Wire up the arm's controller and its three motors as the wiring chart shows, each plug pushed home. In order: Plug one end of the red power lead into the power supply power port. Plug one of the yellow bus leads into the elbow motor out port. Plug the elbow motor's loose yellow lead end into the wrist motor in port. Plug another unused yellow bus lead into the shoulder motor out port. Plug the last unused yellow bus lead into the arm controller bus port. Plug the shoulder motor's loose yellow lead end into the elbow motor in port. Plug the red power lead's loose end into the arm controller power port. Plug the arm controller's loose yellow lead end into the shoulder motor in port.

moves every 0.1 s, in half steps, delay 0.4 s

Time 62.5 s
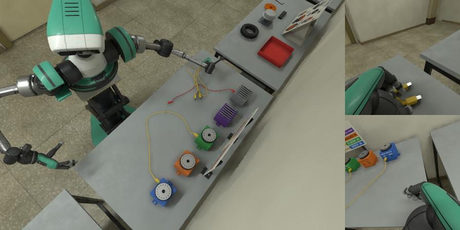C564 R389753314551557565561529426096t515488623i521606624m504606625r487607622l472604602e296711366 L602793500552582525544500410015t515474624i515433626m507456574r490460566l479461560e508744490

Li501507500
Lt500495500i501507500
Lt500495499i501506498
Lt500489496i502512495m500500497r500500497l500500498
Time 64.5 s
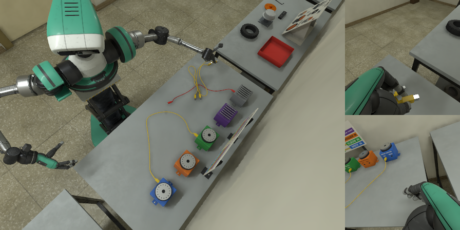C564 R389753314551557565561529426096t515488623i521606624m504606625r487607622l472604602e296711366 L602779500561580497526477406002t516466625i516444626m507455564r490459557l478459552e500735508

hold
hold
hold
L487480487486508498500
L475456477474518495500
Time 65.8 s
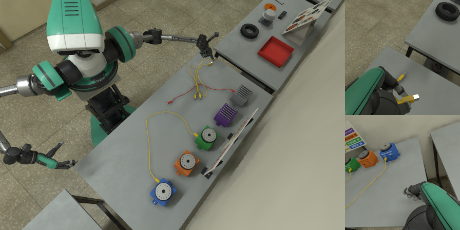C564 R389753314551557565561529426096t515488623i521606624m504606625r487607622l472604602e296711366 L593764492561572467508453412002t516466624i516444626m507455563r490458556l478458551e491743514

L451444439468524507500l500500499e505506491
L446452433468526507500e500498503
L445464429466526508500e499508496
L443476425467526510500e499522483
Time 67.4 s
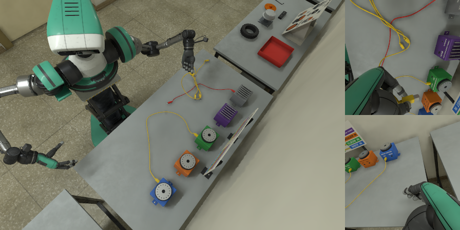C564 R389753314551557565561529426096t515488623i521606624m504606625r487607622l472604602e296711366 L548736434503513401494401486001t516466624i516444626m507455563r490457556l478458551e486760502

L456536397
L462542398
L466546397
L468546396
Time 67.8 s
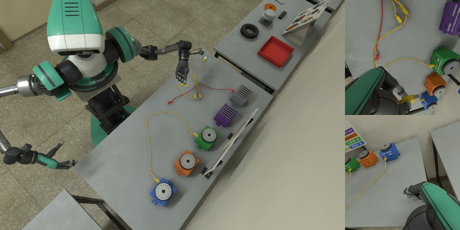C564 R389753314551557565561529426096t515488623i521606624m504606625r487607622l472604602e296711366 L537740415495505400498400495001t516466624i516444626m507455563r490457556l478458551e484766497

L471548396
L471550396
L469550398
L469548398
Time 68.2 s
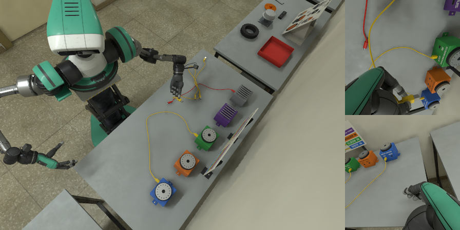C564 R389753314551557565561529426096t515488623i521606624m504606625r487607622l472604602e296711366 L529748395495505400499400495001t516466624i516444626m507455563r490457556l478458551e484768493

L472550398
L474552397
L476556397
L478556399
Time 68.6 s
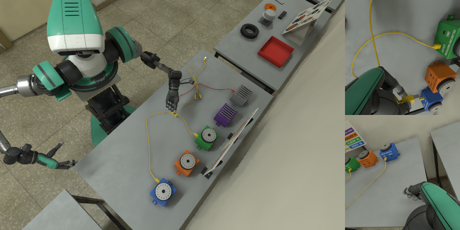C564 R389753314551557565561529426096t515488623i521606624m504606625r487607622l472604602e296711366 L524757374495505400499400495001t516466624i516444626m507455563r490457556l478458551e486770485

L482560401
L487562401
L497564404
L506562410t501482494i503519492
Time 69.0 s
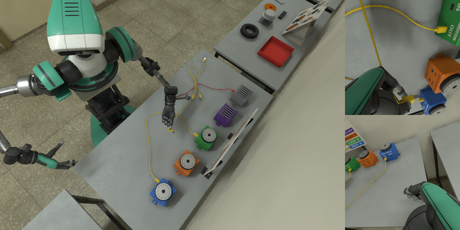C564 R389753314551557565561529426096t515488623i521606624m504606625r487607622l472604602e296711366 L519767354495505400499400495001t516466624i516444626m507455563r490457556l478458551e487773471

L519558423
L528550438
L532540456
L528530471
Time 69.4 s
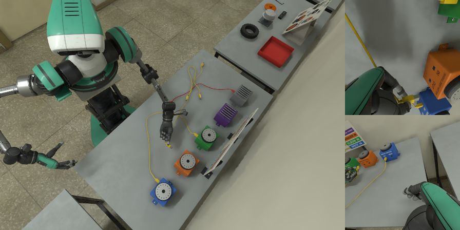C564 R389753314551557565561529426096t515488623i521606624m504606625r487607622l472604602e296711366 L517778337495505400499400496001t516466624i516444626m507455563r490457556l478458551e485775456

L516518485
L506506495
Lt501487496i502514495r500499500
Lt501491498i502510497
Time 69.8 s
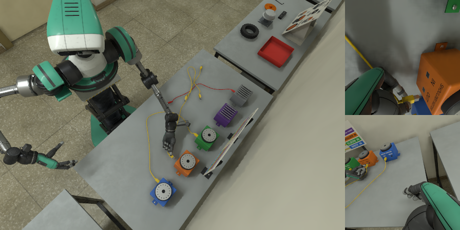C564 R389753314551557565561529426096t515488623i521606624m504606625r487607622l472604602e296711366 L522788324495505400499400496001t515466624i516445626m507455563r490457556l478458551e485772444

Ll501500501
L503500500504500505500t501489497i502512496
L504502499507502512500
L504502499505502514500t501488497
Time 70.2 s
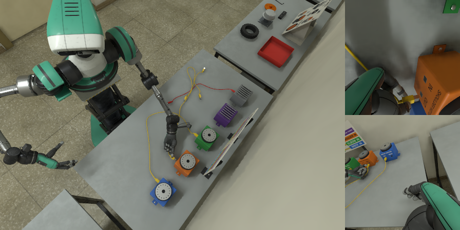C564 R389753314551557565561529426096t515488623i521606624m504606625r487607622l472604602e296711366 L524790322495505400499400495001t515466624i516445626m507455563r490457556l478458551e485771442

hold
hold
L503500498i502513496
L506500495
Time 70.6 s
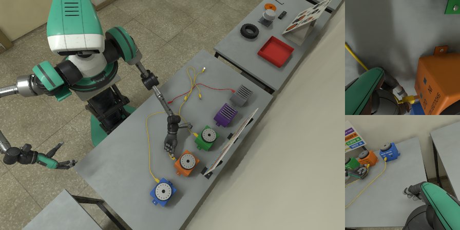C564 R389753314551557565561529426096t515488623i521606624m504606625r487607622l472604602e296711366 L525790322494507400502400493002t515466625i516444626m507455563r490457556l478458551e486770441

L510500493
L513498490t501487496i502514495e513488490
L516498488
L517496487t503485495i503516494
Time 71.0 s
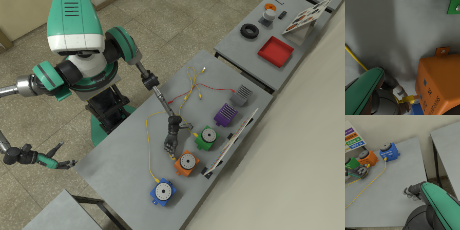C564 R389753314551557565561529426096t515488623i521606624m504606625r487607622l472604602e296711366 L525791321494508401506400492002t515466625i516444626m507455563r490457556l478458551e486770440

Lt504483495i503517494
Lt504482494i503518493
Lt504481494i503519492
L502498496500500500500t505479492i503523490
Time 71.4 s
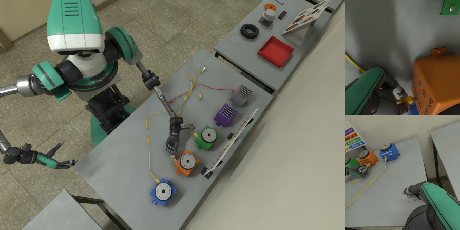C564 R389753314551557565561529426096t515488623i521606624m504606625r487607622l472604602e296711366 L527791320493508401505400492000t512465624i516446626m507455563r490457556l478458551e488768438

Lt506478492i503524489
Li502524489
hold
L500496497
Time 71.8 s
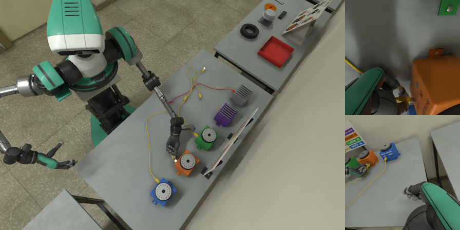C564 R389753314551557565561529426096t515488623i521606624m504606625r487607622l472604602e296711366 L528791319493508401506401492000t511463624i518446626m507455563r490457556l478458551e489767437

L499496498499498498500
L492496503499490498500t508478492i504524490
L485496507499480496500t508479492i504523490
L482496509500472493500
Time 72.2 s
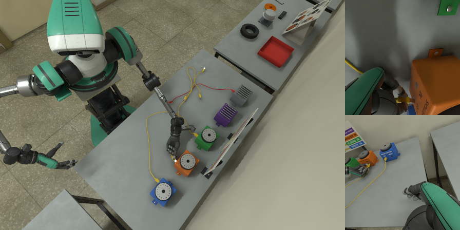C564 R389753314551557565561529426096t515488623i521606624m504606625r487607622l472604602e296711366 L528791319493508401506401491000t509463624i516446626m507455563r490457556l478458551e489767437

L482496509498470491500t507485496i503518494l500500499
L489496506498480494500t507489497i502512496
Lt506488497i501513495
Lt506489497i499512496l500500501
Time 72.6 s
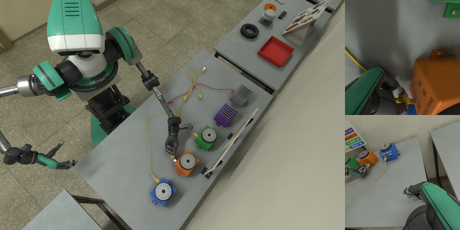C564 R389753314551557565561529426096t515488623i521606624m504606625r487607622l472604602e296711366 L527791320500508400505400492000t509464624i517445627m507455563r490457556l478458551e487769439

hold
Lr500500501
hold
hold
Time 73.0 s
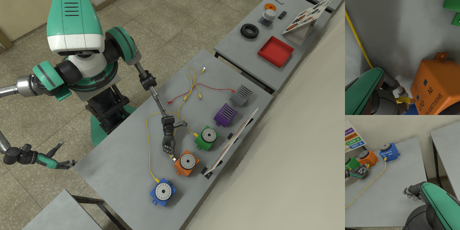C564 R389753314551557565561529426096t515488623i521606624m504606625r487607622l472604602e296711366 L525790321514507401502400493000t510465625i517445627m507455563r490457556l478458550e483773441

L502500499497496512500
L503502498495494526500
L503502498494494532500
L503502498496494531500
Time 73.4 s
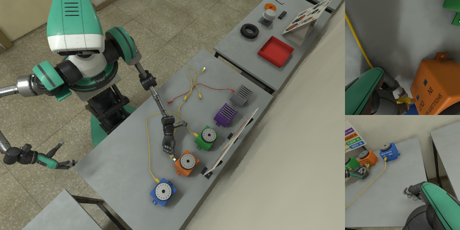C564 R389753314551557565561529426096t515488623i521606624m504606625r487607622l472604602e296711366 L525790321514507401502400493001t511466625i517445627m507455563r490457557l478458551e483773441

L502502499497496520500
hold
hold
hold
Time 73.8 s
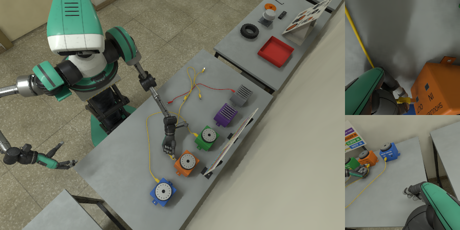C564 R389753314551557565561529426096t515488623i521606624m504606625r487607622l472604602e296711366 L526790320516507402516401496001t511466625i517445627m507455563r490457557l478458551e482772439

L502500503498500501500t505487497i502514496l501500500
L505502504497500502500r500500499
hold
L502502499
L504500495
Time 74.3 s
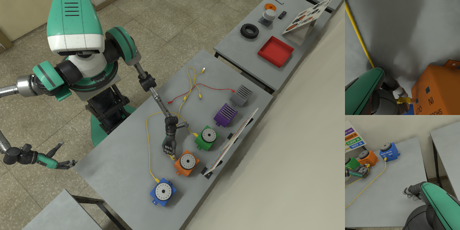C564 R389753314551557565561529426096t515488623i521606624m504606625r487607622l472604602e296711366 L526791320517507402525403498001t511466625i517445627m507455563r490457557l478458551e482772438

L508498491
L516498488
L519496485
L519496488497498500500t506485496i501516494
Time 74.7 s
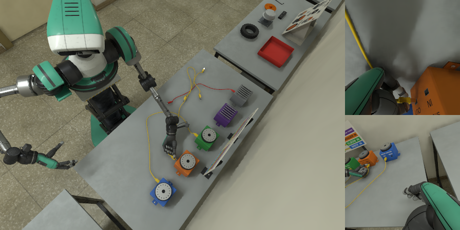C564 R389753314551557565561529426096t515488623i521606624m504606625r487607622l472604602e296711366 L527791321517506402526403499001t511466625i518445627m507455563r490457556l478458551e482772439

Lt506484495i502518493
Lt506483494i503519492
Lt506482493i503519492
Lt506489497i501511496l500500499
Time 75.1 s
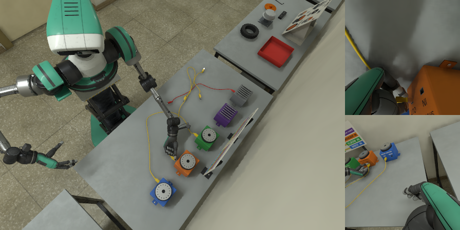C564 R389753314551557565561529426096t515488623i521606624m504606625r487607622l472604602e296711366 L529791318517506402526403499000t511464625i517446627m507455563r490457556l478458551e483771436

Lt507490498i501508497
L494498505t507491498
L482498516t508488497i501510496
L472498526503502498500t508486497e494516532
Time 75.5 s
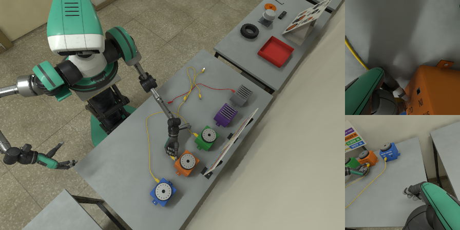C564 R389753314551557565561529426096t515488623i521606624m504606625r487607622l472604602e296711366 L530791318518505402526403500000t508462624i517450625m507455563r490457556l478458551e483770436

L472496532510510493500l500500501
L478492527515518486500
L486494521519522483500t509483496i501510496
L491492515521526481500i501509497l501500500
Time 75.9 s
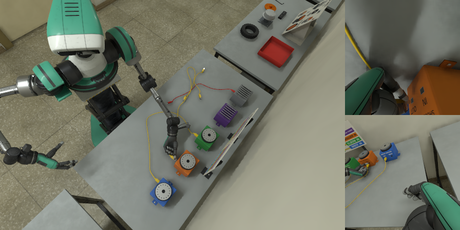C564 R389753314551557565561529426096t515488623i521606624m504606625r487607622l472604602e296711366 L528791320517505402526403500000t507466625i517451625m507455563r490457556l478458550e482771437

L494490515521526479500i502510496
L492490516523528477500i502510496
L492492519522526476500
L492490519521526474500
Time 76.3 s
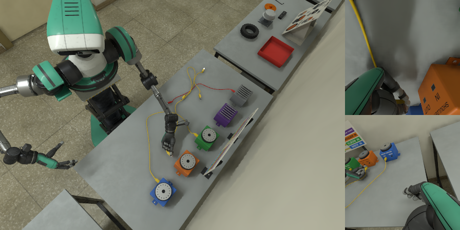C564 R389753314551557565561529426096t515488623i521606624m504606625r487607622l472604602e296711366 L523790325507515401515402487000t506467625i517451625m507455563r490457556l478458551e484772442

L492492519521526474500t509485497i501512496
L491490517518526474500t509483496i501513495
L491490517518524474500t508484496
L491490517516524472500t508485496i501512495
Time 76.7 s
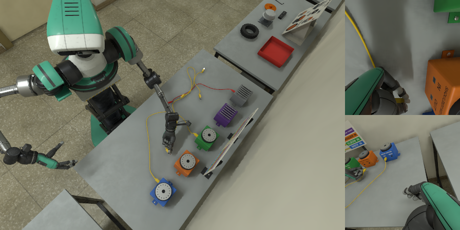C564 R389753314551557565561529426096t515488623i521606624m504606625r487607622l472604602e296711366 L521789329492530405496405471000t507465625i518449626m507455563r490457556l478458551e490768442

L491490517517524469500t508483496i502514495e523482507
L491494517515526471500t508485497i502512496
L492494516514524469500t508483496i502514495
L489496516512524470500t508485496i502512496
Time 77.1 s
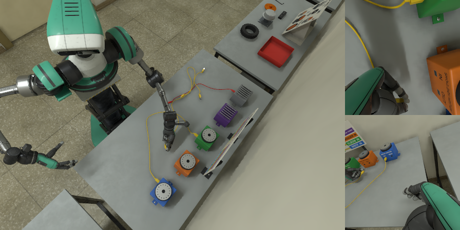C564 R389753314551557565561529426096t515488623i521606624m504606625r487607622l472604602e296711366 L519787332483544412472412462000t507465625i516448626m507455563r490457556l478458551e494765443

L489496516511524469500t508483496i502512496
L491498515510522467500t508484496
L491502515509522465500
L490504510507522467500t508482495i502513495
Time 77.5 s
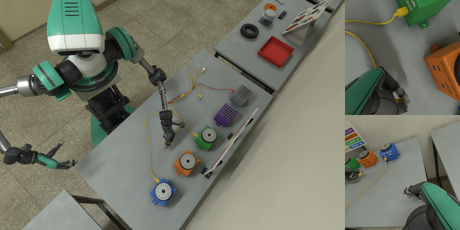C564 R389753314551557565561529426096t515488623i521606624m504606625r487607622l472604602e296711366 L517787336479557420448425460000t507466625i517449626m507455563r490457556l478458551e498762444

L491508512507522467500t508484496i502511496
L492510509506522465500t508483496i502512496
L493512508503520465500t508485497
L495514504502520466500t508483496i502514495
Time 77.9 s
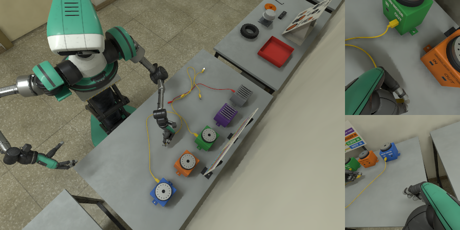C564 R389753314551557565561529426096t515488623i521606624m504606625r487607622l472604602e296711366 L515787339481567428426442466000t507466625i517449626m507455563r490457556l478458551e500761447

L495522504501516472500t508484496i502511496
L498530504500512480500e502500516
L498536501500506490500r500500501e500502510
L501532502t505490498i500506498
